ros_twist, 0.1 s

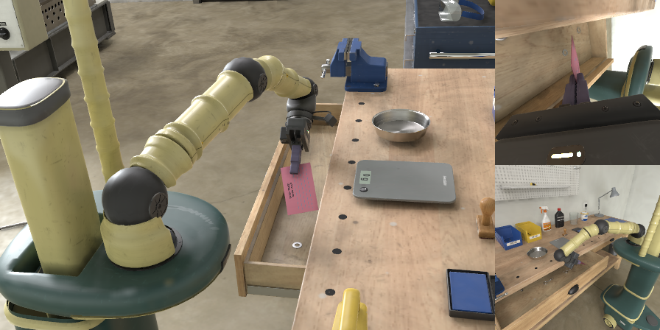R 264 458 148, 0 -78 -63, 1 -63 78, 1. Camera 505 -807 894, -24 84 -49, 97 23 -8

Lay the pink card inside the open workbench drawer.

twist: {linear: {x: -0.008, y: 0.016, z: -0.135}, angular: {x: 0.14, y: 0.04, z: -0.06}}
gripper: {position: 0.000}
